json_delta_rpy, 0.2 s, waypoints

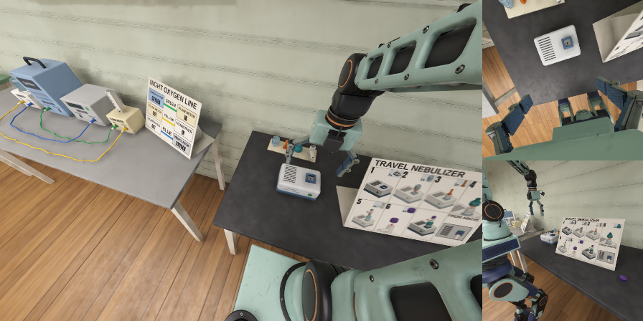R 351 48 284, 0 0 -100, 0 -100 0, 138. Base. Camera -8 160 708, 58 20 -79, 32 -95 0

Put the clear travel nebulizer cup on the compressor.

{"arm": {"position": {"x": -0.3, "y": -0.4, "z": 0.1}, "rotation": {"roll": 0.1, "pitch": 0.0, "yaw": 0.0}}, "base": {"forward": 0.0, "left": 12.8, "turn_left": 0.0}}
